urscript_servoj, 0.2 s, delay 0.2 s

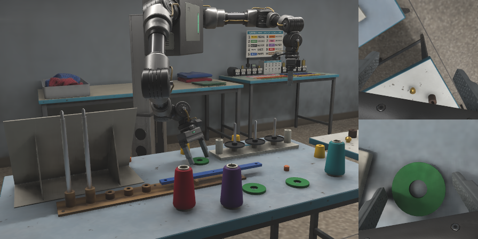R joints 23 47 -118 114 66 -68 -113, 255 -312 18, 43 -14 -89, -33 -94 -1, 96. L joints 90 31 -102 84 -78 1 144, 573 263 273, 0 0 -100, 0 100 0, 110. Torso joints 885. Camera 649 -1589 485, -34 91 -22, 94 35 -2
servoj([0.3990, 0.8153, -2.0604, 1.9959, 1.1496, -1.1896, -1.9783]) # right
rq_move(33) # right
servoj([1.5760, 0.5327, -1.7800, 1.4699, -1.3662, 0.0256, 2.5105]) # left
rq_move(0) # left
set_torso([0.885])

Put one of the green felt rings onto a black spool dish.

servoj([0.3962, 0.8114, -2.0569, 1.9869, 1.1343, -1.1880, -1.9640]) # right
servoj([1.5759, 0.5322, -1.7801, 1.4691, -1.3663, 0.0259, 2.5101]) # left
